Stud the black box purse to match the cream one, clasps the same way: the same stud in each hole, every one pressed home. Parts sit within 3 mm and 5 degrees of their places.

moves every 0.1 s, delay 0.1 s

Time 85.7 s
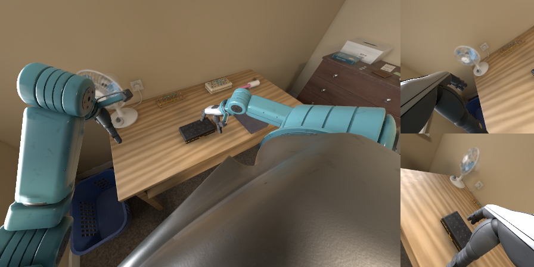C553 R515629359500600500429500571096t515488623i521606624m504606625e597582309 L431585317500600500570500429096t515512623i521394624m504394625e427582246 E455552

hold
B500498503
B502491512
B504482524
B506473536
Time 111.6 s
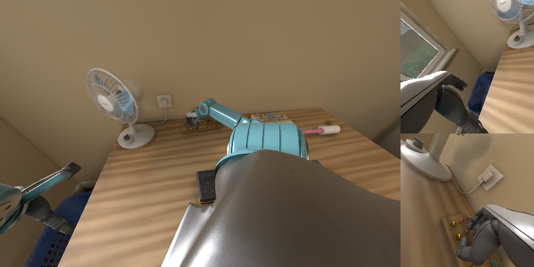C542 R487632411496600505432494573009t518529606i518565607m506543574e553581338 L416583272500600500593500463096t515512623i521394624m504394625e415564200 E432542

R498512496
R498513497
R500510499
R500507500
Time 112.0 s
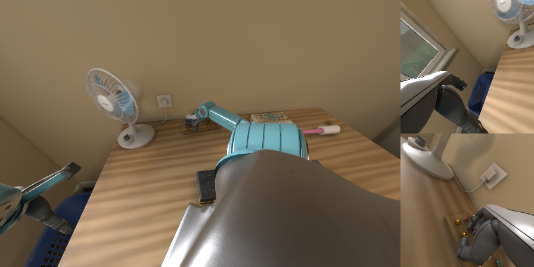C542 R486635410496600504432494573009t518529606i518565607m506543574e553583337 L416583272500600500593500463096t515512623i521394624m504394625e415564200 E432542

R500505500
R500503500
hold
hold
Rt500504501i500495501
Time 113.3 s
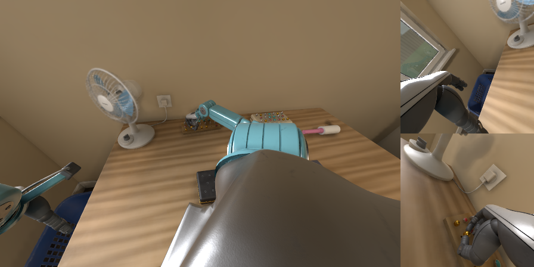C542 R486632409496600505430494571003t518533606i518559607m506543573e554582337 L416583272500600500593500463096t515512623i521394624m504394625e415564200 E432542

R509459485500484500500t501504499i501495499m500500497
R515463472499482500500m500500497
R520473459499481500500t500504499i501494498m500500497
R525485453499481500500t500505498m500500497
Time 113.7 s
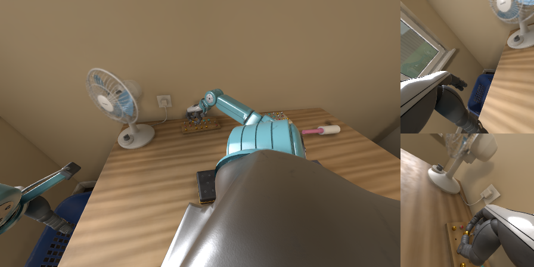C542 R491616401495600504416494553002t518534606i519558608m507543569e561577337 L416583272500600500593500463096t515512623i521394624m504394625e415564200 E432542

R528494453500481500500
R529499453499480500500i501494497m500500497
R531500451499480500500
R531500450499481500500
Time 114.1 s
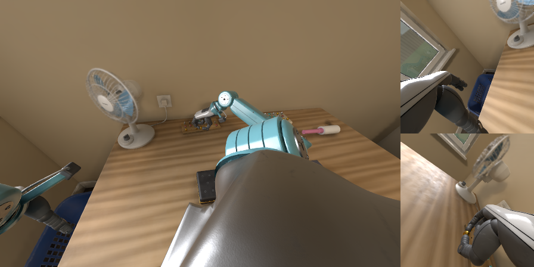C542 R502614381494600503404493528002t518534606i518558608m507543565e573580324 L416583272500600500593500463096t515512623i521394624m504394625e415564200 E432542

R530502449499481499500t500506498m500501498
R528503449499481499500
R526503450499481500500
R527501450499480500500
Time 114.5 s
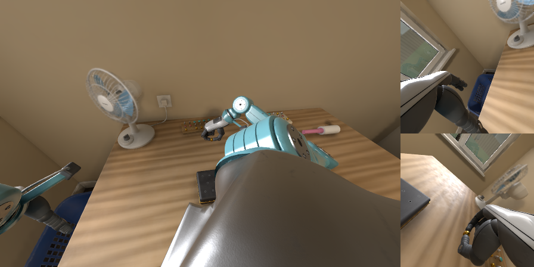C542 R514614360494600501400494501002t518534606i518558608m507544563e582581309 L416583272500600500593500463096t515512623i521394624m504394625e415564200 E432542

R529500448499480500500
R529500447499481500500
R527501448498481499500
R526503450498481499500
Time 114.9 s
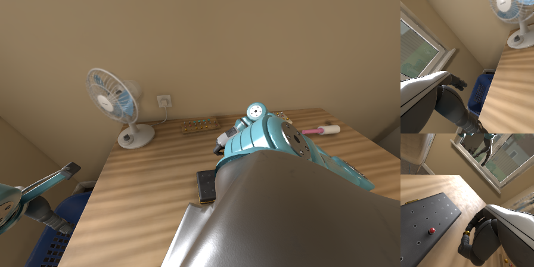C542 R526614339494600500404494473002t518534606i518558608m507544563e589579293 L416583272500600500593500463096t515512623i521394624m504394625e415564200 E432542

R527507452499481500500
R526510456499481500500
R522513462499480500500
R517514471499482500500
